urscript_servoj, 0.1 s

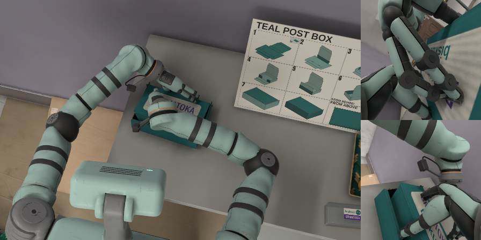R joints 91 32 -58 102 78 -101 91, 560 48 75, 4 2 -100, 92 40 5, 79, tips 16 -6 105, 17 86 105, 3 85 105. L joints 84 28 -40 55 135 -86 -52, 638 -17 56, 9 -38 -92, 26 90 -35, 77, tips 6 7 103, 18 -83 105, 3 -83 106. Torso joints 122. Base. Camera -71 -190 1413, 42 11 -90, 24 -97 0
servoj([1.5955, 0.5664, -1.0041, 1.7821, 1.3656, -1.7614, 1.5859]) # right
rq_move(5) # right
set_thumb([0.016, -0.006, 0.105]) # right
set_index([0.017, 0.086, 0.105]) # right
set_middle([0.003, 0.085, 0.105]) # right
servoj([1.4747, 0.4939, -0.6970, 0.9609, 2.3519, -1.4991, -0.9075]) # left
rq_move(10) # left
set_thumb([0.006, 0.007, 0.103]) # left
set_index([0.018, -0.083, 0.105]) # left
set_middle([0.003, -0.083, 0.106]) # left
set_torso([0.122])
set_base([0.000, 0.000, 0.0000])

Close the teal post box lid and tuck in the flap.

servoj([1.5997, 0.5519, -1.0107, 1.7291, 1.4188, -1.7659, 1.5562]) # right
rq_move(20) # right
set_thumb([0.013, -0.003, 0.106]) # right
set_index([0.018, 0.085, 0.106]) # right
set_middle([0.003, 0.086, 0.106]) # right
servoj([1.4696, 0.4996, -0.6974, 0.9772, 2.3429, -1.4826, -0.8957]) # left
rq_move(19) # left
set_thumb([0.022, 0.004, 0.104]) # left
set_middle([0.003, -0.084, 0.106]) # left
set_torso([0.121])
set_base([0.000, 0.000, 0.0003])
